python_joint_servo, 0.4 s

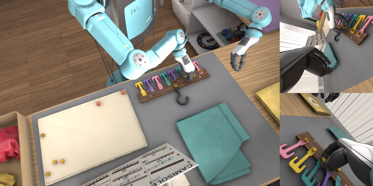R joints 70 10 -102 98 27 -94 114, 438 -13 34, 0 0 -100, 95 -31 0, 19, tips 15 30 124, 24 64 126, 7 64 125. L joints 65 15 -38 50 86 -73 -106, 634 96 147, 44 -26 -86, 34 93 -10, 10, tips 15 -34 124, 21 -59 125, 4 -59 125. Torso joints 320. Base. Camera 651 -587 880, -34 35 -87, 77 63 -5
right.servo_j([1.216, 0.177, -1.779, 1.716, 0.464, -1.636, 1.995])
right.gripper.move(0.019)
right.move_thumb(0.015, 0.030, 0.124)
right.move_index(0.024, 0.064, 0.126)
right.move_middle(0.007, 0.064, 0.125)
left.servo_j([1.128, 0.264, -0.661, 0.868, 1.496, -1.282, -1.859])
left.gripper.move(0.010)
left.move_thumb(0.015, -0.034, 0.124)
left.move_index(0.021, -0.059, 0.125)
left.move_middle(0.004, -0.059, 0.125)
torso.move(0.320)
base.move(0.000, 0.000, 0.000)

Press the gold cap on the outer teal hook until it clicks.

right.servo_j([1.207, 0.174, -1.783, 1.699, 0.454, -1.623, 1.995])
right.gripper.move(0.017)
right.move_thumb(0.015, 0.032, 0.124)
right.move_index(0.024, 0.061, 0.125)
right.move_middle(0.007, 0.062, 0.125)
left.servo_j([1.128, 0.264, -0.661, 0.867, 1.496, -1.282, -1.859])
